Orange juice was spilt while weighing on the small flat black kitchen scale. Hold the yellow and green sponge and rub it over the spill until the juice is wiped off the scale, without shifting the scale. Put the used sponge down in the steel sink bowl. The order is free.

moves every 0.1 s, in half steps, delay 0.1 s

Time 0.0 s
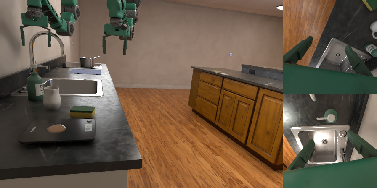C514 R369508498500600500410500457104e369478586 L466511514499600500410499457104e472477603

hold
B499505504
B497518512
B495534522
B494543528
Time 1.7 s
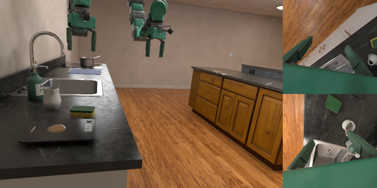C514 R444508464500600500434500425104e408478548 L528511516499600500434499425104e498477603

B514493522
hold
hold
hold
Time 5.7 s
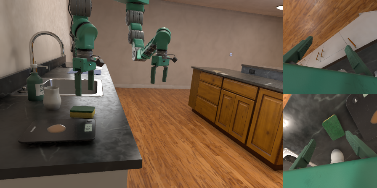C514 R444554447500600501485501401094e414512533 L530547517499600500436499423104e499513601

R496540481498462501500
R499540487498464501500
R499526494500478500500
hold
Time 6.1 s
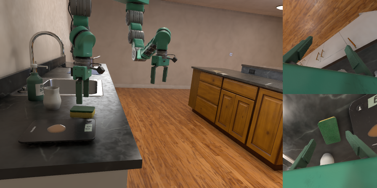C514 R444561444500600500507500400094e414513532 L530547517499600500436500423104e499513601

hold
R500502500
hold
R500512500500500500495
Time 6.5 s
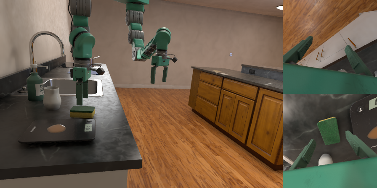C514 R444561444500600500508500400094e414513532 L530547517499600500436500423104e499513601

R499530498500498500500
R500546500500498500491
R500550500
R502544499498500501487
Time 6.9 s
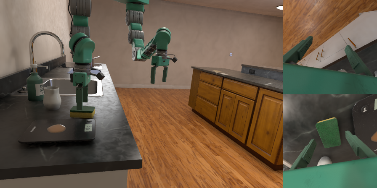C514 R444568444500600500509500400086e414515533 L530547517499600500436500423104e499513601

R499538498
R499526498
R500514500
hold
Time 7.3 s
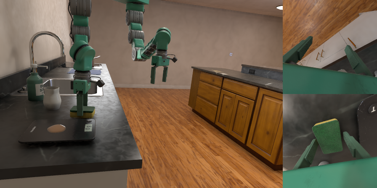C514 R444574444499600500508500400080e414516533 L530547517499600500436500423104e499513601

hold
R500500500500500500470
hold
hold
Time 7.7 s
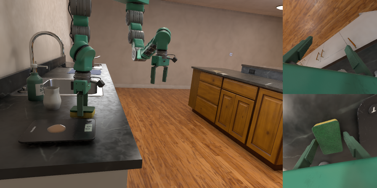C514 R444574444499600500508500400079e414516533 L530547517499600500436500423104e499513601

hold
hold
hold
hold
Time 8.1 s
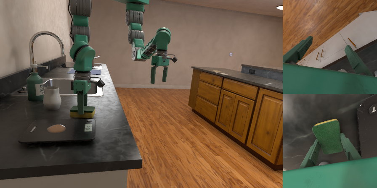C514 R444574444499600500508500400052e414516533 L530547517499600500436500423104e499513601

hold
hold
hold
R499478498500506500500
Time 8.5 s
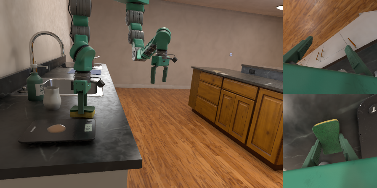C514 R444573444499600500508500400051e414516533 L530547517499600500436500423104e499513601

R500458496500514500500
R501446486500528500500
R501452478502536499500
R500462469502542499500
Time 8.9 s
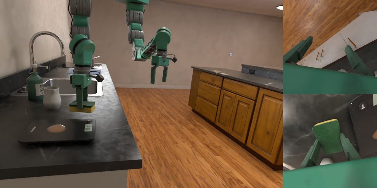C514 R444564441500600500490500401061e414514531 L530547517499600500436500423104e499513601

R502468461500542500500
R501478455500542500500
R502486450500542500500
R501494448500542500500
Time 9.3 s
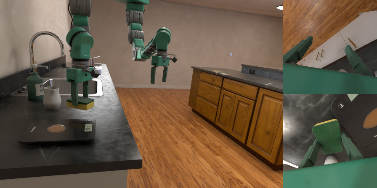C514 R444561434500600500466500406064e416512523 L530547517499600500436500423104e499513601

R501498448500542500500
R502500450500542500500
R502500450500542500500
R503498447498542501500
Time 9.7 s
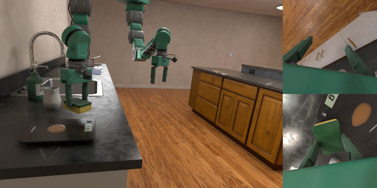C514 R444560424500600501441501419057e418508513 L530547517499600500436500423104e499513601

R501498448497542499500
R501500448497542499500
R502502450499542498500
R502502450500542500500
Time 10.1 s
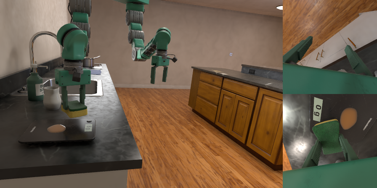C514 R444561414500600500421500439051e420504505 L530547517499600500436500423104e499513601

R501504448500542500500
R501510451500540500500
R503518454500540500500
R502526464497538499500
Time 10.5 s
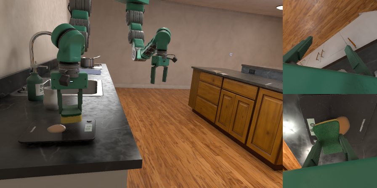C514 R445562404500600501407501462051e422497495 L530547517499600500436499423104e499513601

R500532477497534499500
R499526491499522498500
hold
hold
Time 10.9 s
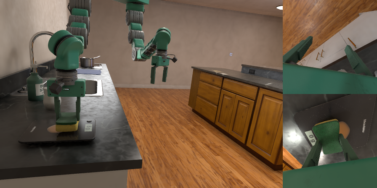C514 R445567401501600501402501478051e422494492 L530547517499600500436500423104e499513601

hold
hold
R506512499499498503500
R511522498
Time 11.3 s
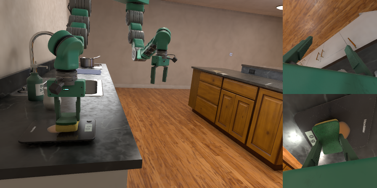C514 R445568401500600500403500477051e422494492 L530547517499600500436500423104e499513601

R502522492499498503500
R482510485
R453502479
R432502480
